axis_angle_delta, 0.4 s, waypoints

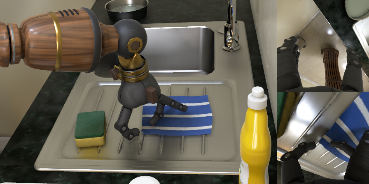R 468 -525 8, 8 1 -100, 100 5 8, 34, tips 0 -27 129, 23 102 130, 0 25 131, -23 103 129. L 699 237 210, 0 0 -100, 0 -100 0, 126, tips 0 76 145, 23 -74 147, 0 -74 147, -23 -74 147. Camera 5 -1208 603, 48 71 -51, 79 -60 -10

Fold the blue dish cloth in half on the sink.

right position: 0.1 0.0 -0.7; thumb: 0.0 0.0 0.1; index: 0.0 0.1 -0.1; middle: 0.0 0.0 0.0; ring: 0.0 0.0 0.0
left position: 0.0 0.0 0.0
